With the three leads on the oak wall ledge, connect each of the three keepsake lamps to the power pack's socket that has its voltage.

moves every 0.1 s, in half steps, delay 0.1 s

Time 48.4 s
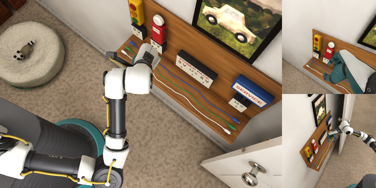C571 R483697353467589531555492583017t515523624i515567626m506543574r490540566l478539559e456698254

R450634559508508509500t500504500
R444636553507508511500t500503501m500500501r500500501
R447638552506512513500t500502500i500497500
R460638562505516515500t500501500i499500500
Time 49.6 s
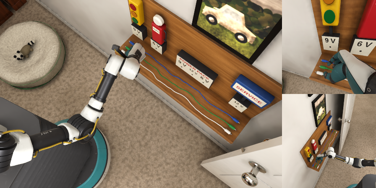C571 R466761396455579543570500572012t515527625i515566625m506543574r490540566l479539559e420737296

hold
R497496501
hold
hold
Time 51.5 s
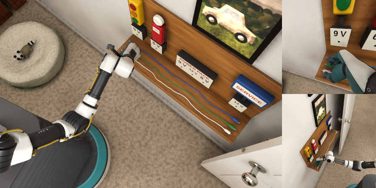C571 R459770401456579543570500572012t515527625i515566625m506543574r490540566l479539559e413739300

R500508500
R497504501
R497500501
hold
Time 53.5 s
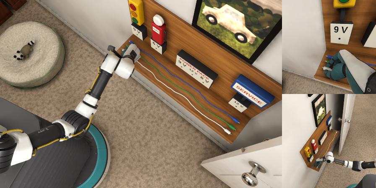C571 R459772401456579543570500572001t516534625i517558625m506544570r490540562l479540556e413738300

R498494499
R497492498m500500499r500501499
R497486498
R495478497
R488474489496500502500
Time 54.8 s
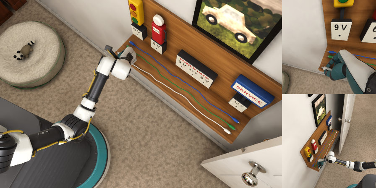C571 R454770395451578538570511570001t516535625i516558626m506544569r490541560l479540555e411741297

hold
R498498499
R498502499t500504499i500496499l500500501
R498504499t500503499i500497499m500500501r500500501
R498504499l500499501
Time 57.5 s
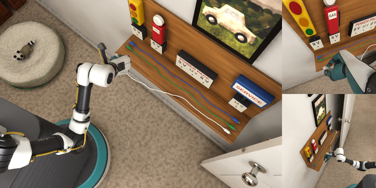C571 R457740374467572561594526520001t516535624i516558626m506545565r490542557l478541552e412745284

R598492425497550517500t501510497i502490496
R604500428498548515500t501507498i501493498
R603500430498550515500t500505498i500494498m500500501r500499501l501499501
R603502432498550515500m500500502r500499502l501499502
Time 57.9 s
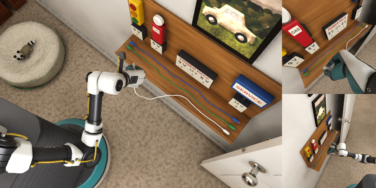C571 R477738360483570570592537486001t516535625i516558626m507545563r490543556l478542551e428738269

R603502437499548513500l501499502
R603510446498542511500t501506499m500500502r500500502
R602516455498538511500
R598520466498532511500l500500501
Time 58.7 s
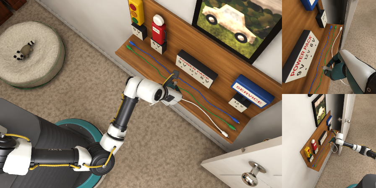C571 R522746341510570571564550442001t516535625i516558626m507545566r490542559l478541553e443723271

R546514533498506499500t501512496i502488495m500500498r500501498
R530508536498502499500
R518504529i502488496
R509500517l500500499
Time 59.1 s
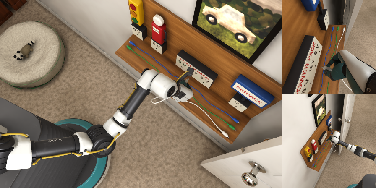C571 R531749346512570570561550439001t516535625i516557625m507545564r490543557l478542552e443721282

Rt501510497i502490497
Rt500506499i501493498
Rt500505499i500494498m500500501r500499501l501499501
Rm500500502r500499502l501499502
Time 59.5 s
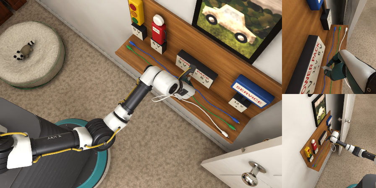C571 R532749348512570570562550439002t516534625i516558626m507545563r490543556l478542551e443719286

Ri501494498
Rm500500502r500500502l501500502
hold
hold
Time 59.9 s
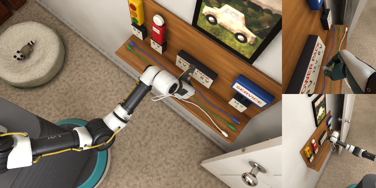C571 R532749349512570570562550439002t516534625i516558626m507544565r490542558l479541553e443720286

hold
R501496503503496499500t501507498i501493498
R506496506504492498500t501508498
R508496507r500500499
R505496507501496498500l500500499
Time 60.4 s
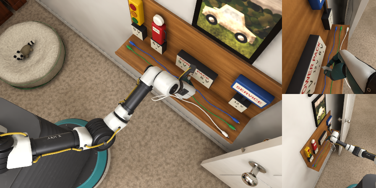C571 R533749350510569571564550442002t517534625i516558626m507544566r490542559l479541554e444719287

R504496509t500507498m500500499
R504496509
R503496506
R503494506
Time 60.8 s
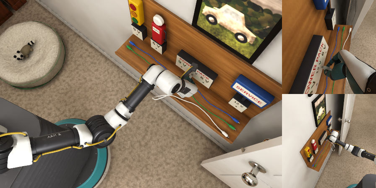C571 R535750351510569571565550443002t516535625i516558626m507544565r490542558l479541553e444717289

Rt501508498i501491497
Rt502510497i502489496m500500499r499500499l500500499
Rt503511497i502488496m500500498r499501498l500501499
R499496502t503513496i502487495
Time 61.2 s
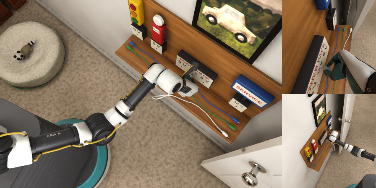C571 R535750352510569571565550443001t515535625i516558626m507545565r490542558l479541553e444716291

Rt503514495i502486494l500501499
Rt504515495i503485494r500500499
hold
Rt504518494i503482493
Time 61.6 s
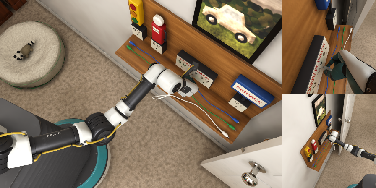C571 R535750352510569571565550443001t515535624i516557625m507545563r490543556l478542551e444716291

R498494503500502500500t504522492i503478491
R500494504500504500500t504523491i504478490
R500494507500504500500m500501499
R501492510500504500500i501476489
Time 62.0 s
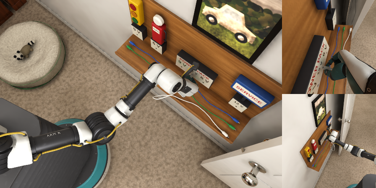C571 R536750352511570571564550441000t515536624i518558626m507544563r490543556l478542551e444716292

R501494510t507522491i504477490
R501494510500502500500
R501494510500502500500
R503494511500504500500
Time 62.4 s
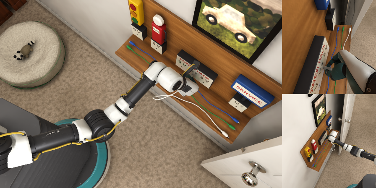C571 R536750352511570570562550440000t514536624i516558625m507545562r490543556l478542551e444714294

hold
hold
R499494506500500500500
hold
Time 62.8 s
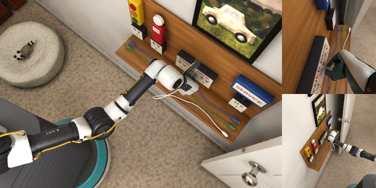C571 R536750353512571570561550439000t514536624i516558625m507545562r490543556l478542551e444713296

hold
R496494502t508521491
R496494500t506516494i503483493
R494494499t502506498i501494498
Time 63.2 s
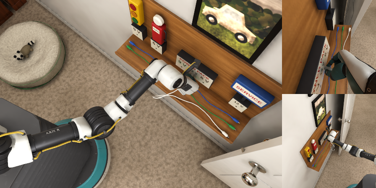C571 R536750353512571569561550438000t515536624i516558625m507545562r490543556l478542551e444713296

R495494497t499499500i500501500
R495492497t499497500i500503500
R494490494t499495500i499504500
R494486487t500490500i499509499m500499505r500499502l501498503
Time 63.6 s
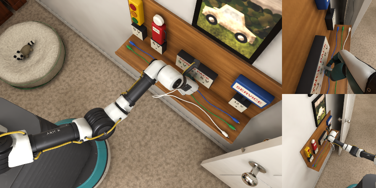C571 R536749353512571570561550439003t515534624i516560626m507545562r490543556l478542551e444714295

R493478480t500492500i499509499m500498507r500498506l500499503
R488460465501496498500t501495500i500505500m499499508r500499504l500499504
R472446456502490497500m499500504l500499502
R444448473501476491500m499501503r500498504l501498504
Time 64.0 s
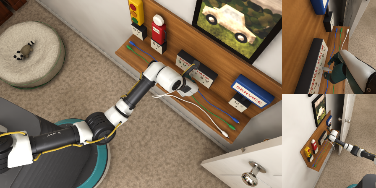C571 R534744348512571570562550440016t515526624i515570625m506544570r490541561l478541555e445717285

R415458500502460485500m500500502
R396470521501450482500i500499500m500500502l501499503
R389474529502446480500t500502500i500497500m500500503r500501503l500500502
R391480534502444480500t500505499i500494499m500500502r500501501
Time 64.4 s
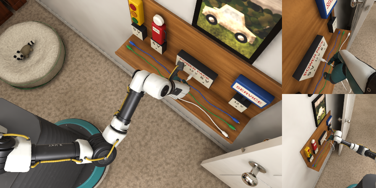C571 R518737348500570572581542459016t515526624i515569626m506544572r490539564l479539558e444723267

R395486539502444480500t500502500i500497500m500500502r500501501
R404494546502444480500t501506499i501493498m500499500
R411504555502444480500t500499501i500501500m500500501
R419514564502444480500
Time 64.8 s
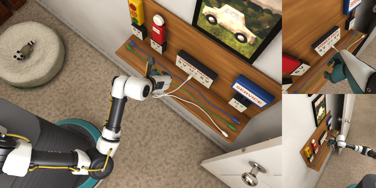C571 R500735355485570570594532488010t515529624i516565625m506543574r490540566l478539559e441726262

R426522573504446481500
R433530581504446481500
R436538583502446480500
R439540587503446479500
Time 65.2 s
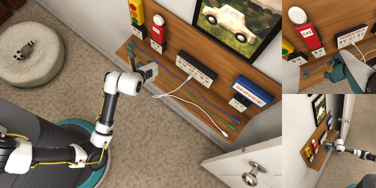C571 R483741371467572561594517530012t515528625i516566625m506544575r490540566l478539559e431735275

R442540584503448479500
R448544583502452480500
R458546577503458483500
R475548564503470488500
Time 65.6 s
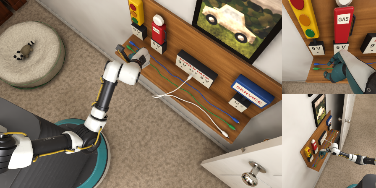C571 R472751388458577548579505561012t515528625i516566625m506544575r490540566l478539559e423736291

R491546548501482491500
R500538532500490496500
R501524519
R500512507501498498500
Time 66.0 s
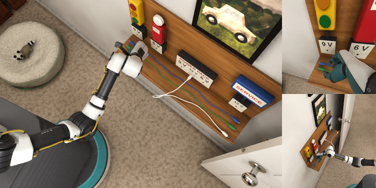C571 R470759397456578543571501571012t515528625i516566625m506544575r490540566l478539559e422734298

hold
R497496501
hold
hold
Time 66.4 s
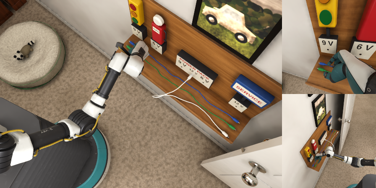C571 R470761398456578543570500571012t515528625i516566625m506544575r490540566l478539559e422734299

hold
R493506508
R486514517498502499500
R478522527499504497500
R475526532501504498500
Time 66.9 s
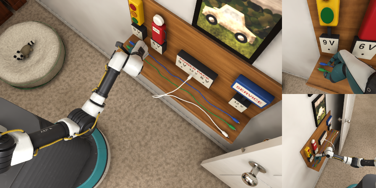C571 R468763401456579543571501571012t515528625i516566625m506544575r490540566l478539559e419734302

R480528527
R488526516
R494522506
R495518501
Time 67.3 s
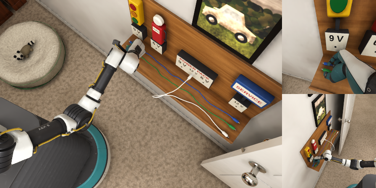C571 R466769406457579544571500570012t515528625i516566625m506544575r490540566l478539559e417733305

R496512500
R496508500
hold
hold
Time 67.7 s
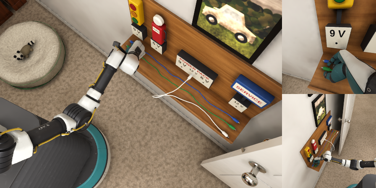C571 R465772406457579544571500570012t515528625i516566625m506544575r490540566l478539559e416733306

hold
Rt499505500i500496500
R496498500
Rt499506500
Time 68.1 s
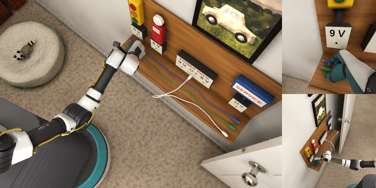C571 R465772406457579544571500570011t516528625i516565625m506544575r490540566l478539559e416733306

Rt499506499i500496500
Rt499506499i500496500
Ri500496500
Rt499502500
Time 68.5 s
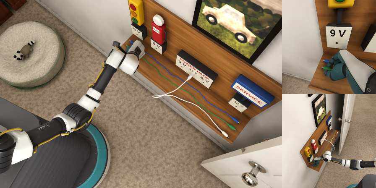C571 R465772406457579544571500570002t516535624i516560625m506544575r490540566l478539559e416733306

Rt499503499i500496499m500500499r500500499
Rm500500497r500500497l501501498
Rt499505499i501495499
Rm500500497r500500497l501500497
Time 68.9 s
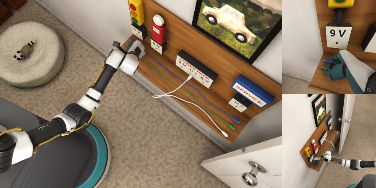C571 R465772406457579544571500570001t516535624i516559626m506544574r490540565l478539559e416733306

Rm500500497r500501498l500500498
hold
R498496499
R498492499
R497482498
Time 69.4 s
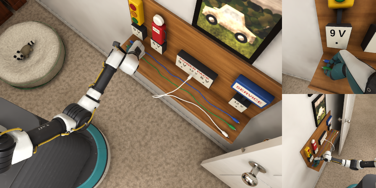C571 R465772406457579544571500570001t516536625i516559626m506544570r490541562l478540556e416733306

R492476493
R482476483497500501500
R473482471495500504500
R465486461494500506500
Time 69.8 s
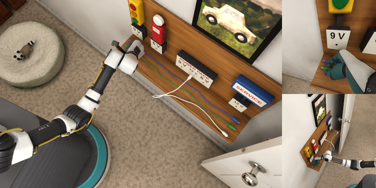C571 R463769404457579543572501570001t515536625i516559626m506544570r490541562l478540556e415736303

R462494458493498508500t501504498m500500499r500500499l500500499
R465500461493498508500
R471504470493498508500
R480508482
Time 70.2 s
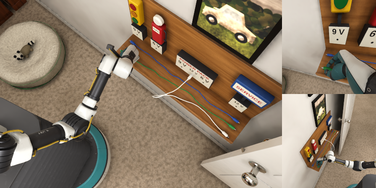C571 R456768396453579539571508570001t516536624i516559626m506544569r490541561l478540555e412741296

R491508492498498503500
R497504498499498502500
hold
hold
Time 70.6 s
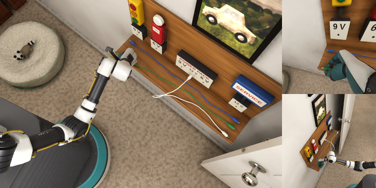C571 R455770394450578538570510570001t516536624i516559626m506544569r490541561l478540555e412741295

hold
R497498498t501503500i500496499
R497502498i500497499l501500501
R497504498t500502500m500500501r500500501
